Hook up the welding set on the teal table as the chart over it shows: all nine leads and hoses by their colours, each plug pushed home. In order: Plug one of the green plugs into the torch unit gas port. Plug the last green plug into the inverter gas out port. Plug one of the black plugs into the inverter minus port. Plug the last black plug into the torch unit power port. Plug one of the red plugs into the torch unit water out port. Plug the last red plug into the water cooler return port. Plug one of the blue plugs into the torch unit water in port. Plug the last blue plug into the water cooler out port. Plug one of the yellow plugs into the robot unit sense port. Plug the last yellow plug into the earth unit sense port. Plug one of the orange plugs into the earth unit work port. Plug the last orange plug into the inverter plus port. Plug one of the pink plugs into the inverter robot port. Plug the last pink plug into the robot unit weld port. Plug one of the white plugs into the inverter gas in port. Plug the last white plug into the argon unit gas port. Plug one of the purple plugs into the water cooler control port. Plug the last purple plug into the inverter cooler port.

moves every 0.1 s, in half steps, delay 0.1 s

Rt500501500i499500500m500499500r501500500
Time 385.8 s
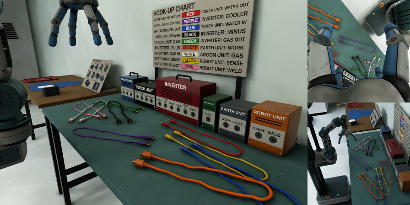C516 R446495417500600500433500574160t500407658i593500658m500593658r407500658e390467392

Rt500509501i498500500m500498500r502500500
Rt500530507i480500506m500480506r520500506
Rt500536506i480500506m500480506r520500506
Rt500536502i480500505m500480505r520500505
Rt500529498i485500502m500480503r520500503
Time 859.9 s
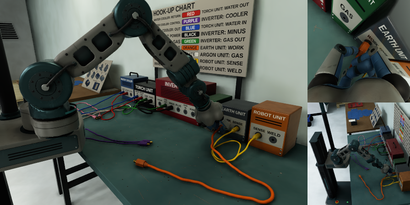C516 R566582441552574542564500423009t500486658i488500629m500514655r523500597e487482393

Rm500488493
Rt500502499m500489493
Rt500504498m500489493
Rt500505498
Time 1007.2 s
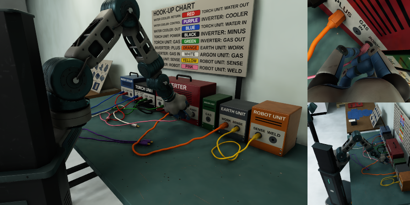C516 R538583477551574543564501423003t500490657i487500630m500512656r523500597e476474422

R514492496
R514494502t500500501
R515496505t500501501
R515496507t500502501
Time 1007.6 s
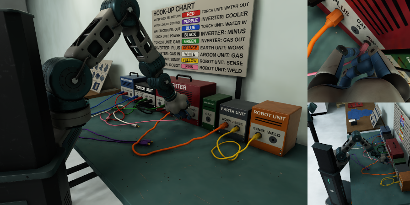C516 R539583476550575543565501424003t500490657i487500629m500512655r523500597e476474421

R519496508t500505499
R521496510t500507498
Rt500509496
hold
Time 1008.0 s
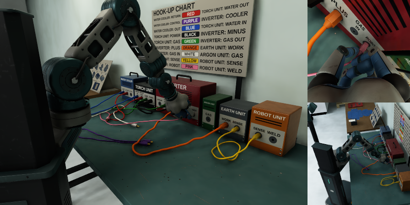C516 R540583476550575543565501424003t500488659i487500629m500510655r523500597e477474421

hold
hold
R506496502
R502498501
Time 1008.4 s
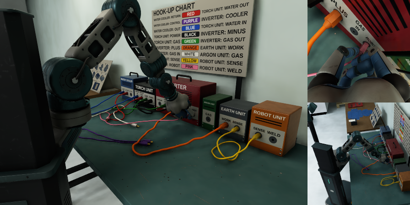C516 R540583477550575543565501424003t500489659i487500629m500511655r523500597e477474422

R500500500
hold
hold
Rt500492499m500505500
hold
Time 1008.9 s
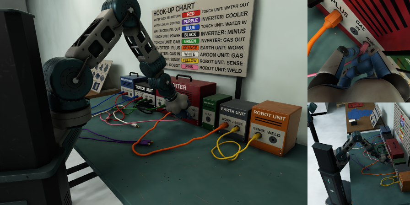C516 R540583476551574544565501424003t500490659i488500630m500511655r523500597e477474422

Rt500492499m500505500
Rt500492498m500505499
Rt500493500m500507500
Rt500497500m500506501
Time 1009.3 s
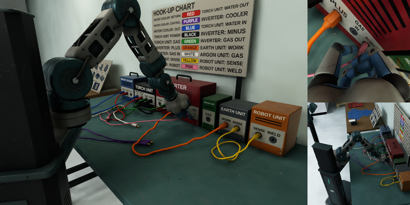C516 R540582476551574543564501423017t500480657i487500629m500517655r523500597e477474422

Rt500500501m500504502
R500500500m500501502
Rt500501500
Rm500500501
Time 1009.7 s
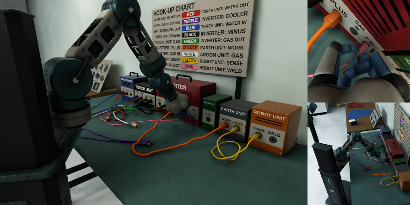C516 R540583476551574543564501423026t500477658i487500629m500522657r523500597e477474422

hold
hold
R492476501
R480452502496496502500
R462436504492490506500
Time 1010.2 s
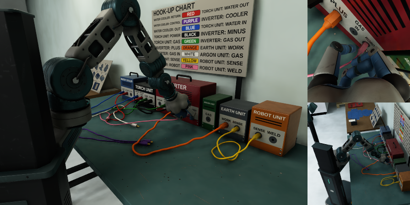C516 R540581477551574543564501423026t500478657i487500629m500522657r523500597e476473421

R444436510490482512500
R426442516487478515500
R412452520484476515500
R403464525483474514500
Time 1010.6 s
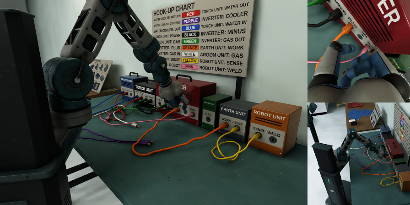C516 R529568478541580543572500431026t500478657i487500629m500522657r523500597e467464415

R399472526484474513500
R397480525482476511500
R396486527484476510500
R396492529484474510500
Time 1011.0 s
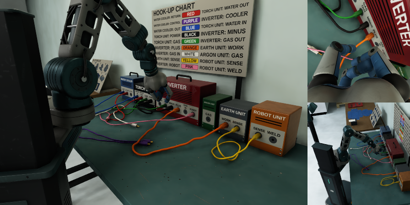C516 R508562483527588540583500445026t500478657i487500629m500522657r523500597e458458413

R394496528484474510500
R394500528485476508500
R393504530485476508500
R394508528485474505500
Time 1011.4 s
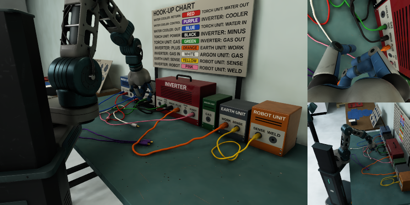C516 R483561489514593533593500462026t500478657i487500629m500522657r523500597e451456416

R397510528486474504500
R397514525489476504500
R397520525489476504500e483506538
R401526523489476504500e483512541
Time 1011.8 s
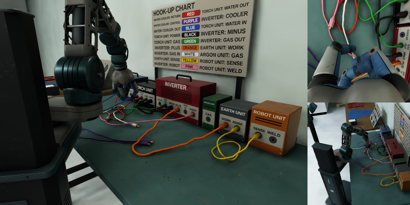C516 R464563494507596527597499477026t500478657i487500629m500522657r523500597e449456421

R409530520492478503500
R422532515496480502500
R437534509497482500500
R453534502497488500500
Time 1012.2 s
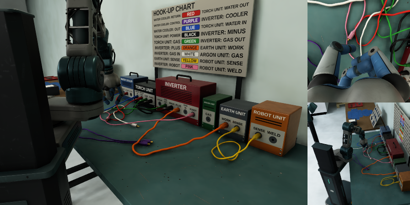C516 R445569498502598521600500493026t500478657i487500629m500522657r523500597e445458430

R469532500499492502500
R486522498
hold
hold
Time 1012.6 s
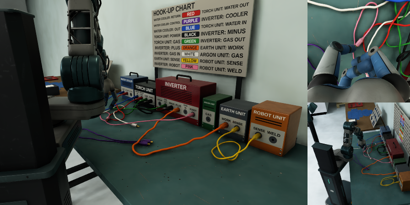C516 R438575498500598520600500500026t500478657i487500629m500522657r523500597e443459436

hold
hold
R498512512
R496526523500498500500
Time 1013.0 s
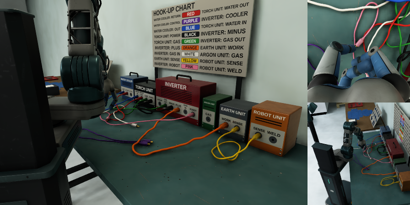C516 R438576499500598521600500500026t500478657i487500629m500522657r523500597e443460437

R498536527500492500500
R499538523500490500500
R499538517500490500500
R498536511500490500500
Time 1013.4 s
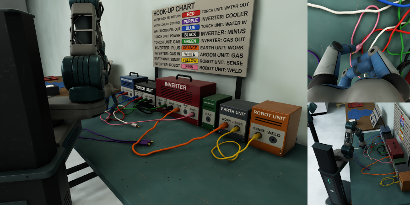C516 R437584504499598520600500506026t500478657i487500629m500522657r523500597e443464446

R498530509503492500500
R499524504503494500500
R500520503
R500516503
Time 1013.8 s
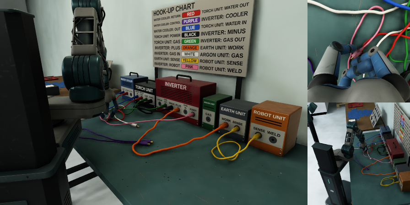C516 R437589505498598521599500510026t500478657i487500629m500522657r523500597e442466450

hold
hold
hold
R500504497
R501506496
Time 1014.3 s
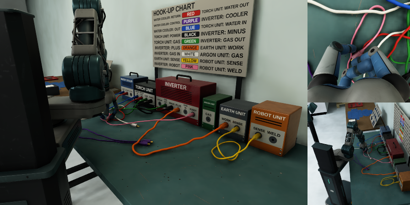C516 R437591505498598521599500510026t500478657i487500629m500522657r523500597e442467451

hold
R501504496
hold
hold
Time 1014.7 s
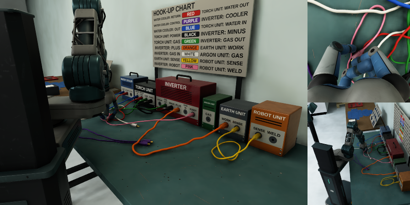C516 R437591505498598521599500510025t500478657i487500629m500522657r523500597e442467451

hold
hold
R500502497
hold
hold
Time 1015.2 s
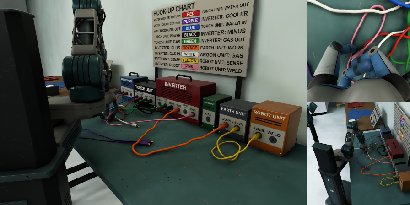C516 R437591505498598521599500510025t500478657i487500629m500522657r523500597e442467451

Rt500509500m500495500
Rm500491497
Rt500507500m500491497
Rm500490496
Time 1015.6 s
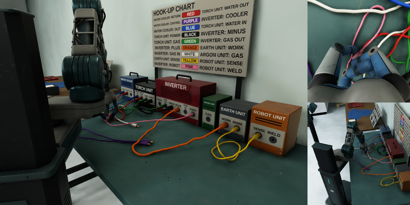C516 R437591505498598521599500510016t500484658i487500629m500519657r523500597e442467451

Rt500503499m500490496
Rt500504498m500490495
Rt500506498m500489495
Rt500508497
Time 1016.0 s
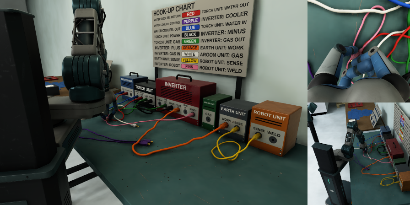C516 R437591505498598521599500510010t500484658i487500629m500514655r523500597e442467451

Rt500510496m500490495
Rt500511495
hold
hold
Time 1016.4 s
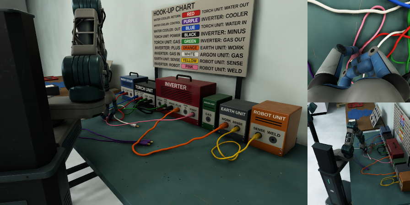C516 R437591505498598521599500510009t500485658i487500629m500514655r523500597e442467451

R503488497
R502472494
R505456488500496500500
R508446478498492499500t500493503
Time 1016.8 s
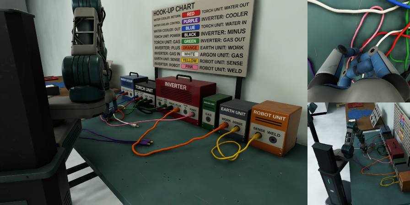C516 R437588504498598521599500510000t500493655i487500629m500508653r523500597e443466449

R516438463498490499500m500495497
R517448462500490500500t500495502
R510472477
R502494494
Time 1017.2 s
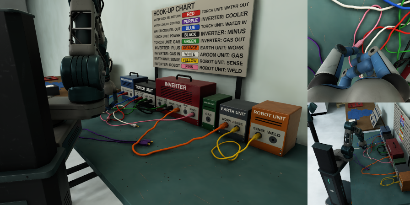C516 R440577498497598521599499516000t500486658i487500629m500504650r523500597e445459436

R500500503497500500500
hold
R500500500
R500500500t500496500m500499501
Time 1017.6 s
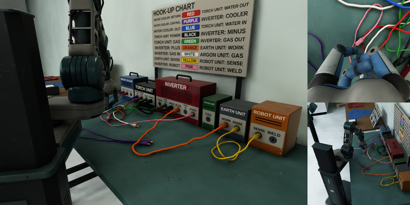C516 R440576497497598520599500517000t500486658i487500629m500503650r523500597e445459435

Rt500492500m500511505
Rm500511505
Rt500495500
Rm500510503
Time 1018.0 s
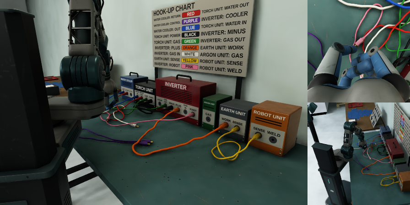C516 R440576497497598520599500517014t500479658i487500629m500512654r523500597e445459435

Rm500509503
hold
hold
hold
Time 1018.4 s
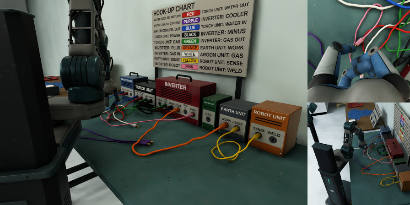C516 R440576497497598520599500517024t500478658i487500629m500521657r523500597e445459435

hold
Rm500501500
hold
R500496500
R500494500
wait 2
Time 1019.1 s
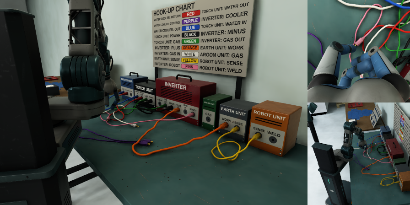C516 R440575497497598520599500517025t500478658i487500629m500522657r523500597e445459435

R494512516
R490524531
R487536539497500500500
R489540538497502500500
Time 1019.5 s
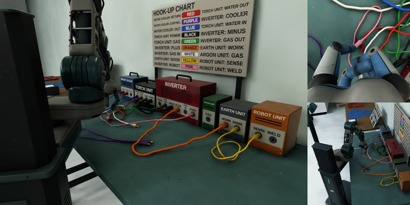C516 R439578501497598520599500517025t500478658i487500629m500522657r523500597e445461442

R491540529
R493538523498502499500
R494534516
R495532512
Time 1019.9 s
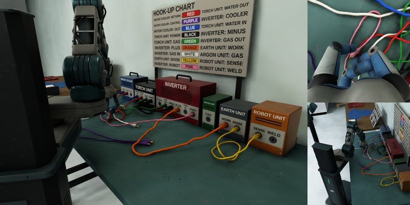C516 R437587507497598517599500516025t500478658i487500629m500522657r523500597e443466452

R498526506500500500500
R500518503
R500510500
hold
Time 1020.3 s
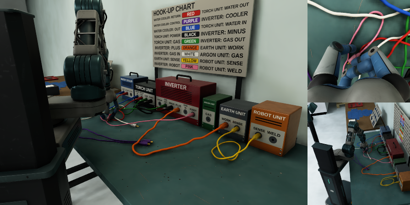C516 R437591508497598517599500516025t500478658i487500629m500522657r523500597e443468456

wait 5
R500502500
hold
hold
Rm500495500
Rt500508500m500491497
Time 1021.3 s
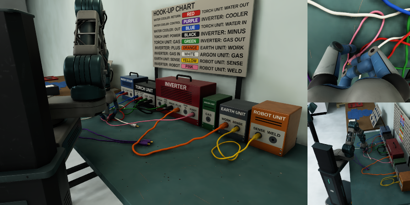C516 R437592508497598517599500516025t500478657i487500629m500522657r523500597e443468456

Rt500507501m500491497
Rt500506501m500490496
Rm500491497
Rm500491496
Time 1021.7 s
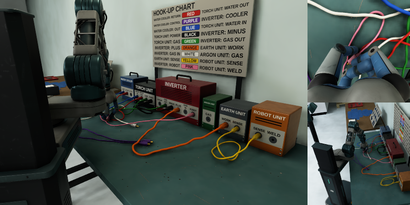C516 R437592508497598517599500516008t500485658i487500629m500512654r523500597e443468456

Rm500491496
Rm500491496
Rm500491496
Rm500491495
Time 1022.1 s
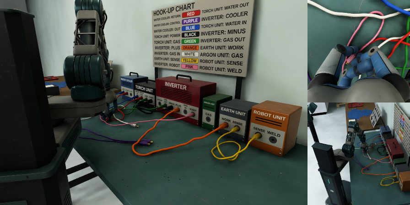C516 R437592508497598517599500516000t500485659i487500629m500504651r523500597e443468456

Rm500491495
Rm500490494
Rm500490493
Rm500489492
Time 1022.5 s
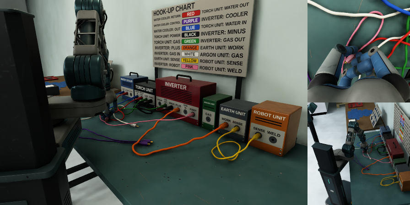C516 R437591508497598517599500516000t500484659i487500629m500501651r523500597e443468456

hold
hold
R499502502m500489492
R497500500
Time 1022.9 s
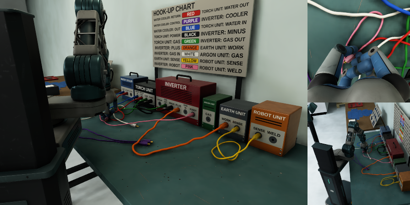C516 R437591508497598517599500516000t500484659i487500629m500501650r523500597e443468456

hold
hold
hold
Rt500496500m500505504
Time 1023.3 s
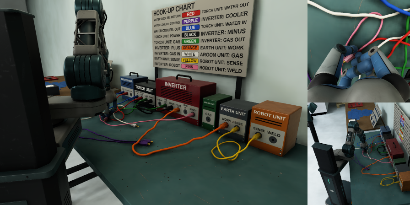C516 R437591508497598517599500516000t500483660i487500629m500500650r523500597e443468456

Rt500493498m500506501
Rt500493498
Rt500491499m500505500
R502500501t500496501m500507501
